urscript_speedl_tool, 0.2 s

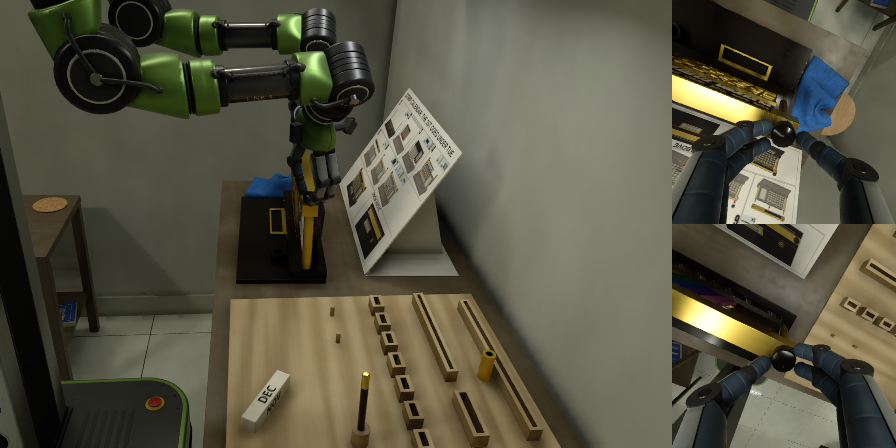R -13 436 909, 0 100 0, 64 0 -77, 24, tips 0 -23 144, 12 19 146, -12 18 146. L -47 436 1229, 0 100 0, -41 0 91, 25, tips 0 21 145, 12 -21 146, -12 -21 147. Base. Camera 1423, 4 48 88, 100 -7 0

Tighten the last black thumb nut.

speedl(in_tool([0.001, 0.000, 0.002, 0.00, 0.00, 0.00]), a=5) # right
rq_move(206) # right
set_thumb([0.000, 0.000, 0.000]) # right
set_index([0.000, 0.000, 0.000]) # right
set_middle([0.000, 0.000, 0.000]) # right
speedl(in_tool([0.008, -0.004, 0.000, 0.00, 0.00, 0.00]), a=5) # left
rq_move(204) # left
set_thumb([0.000, 0.000, 0.000]) # left
set_index([0.000, 0.000, 0.000]) # left
set_middle([0.000, 0.000, 0.000]) # left
set_base([0.000, 0.000, 0.00])
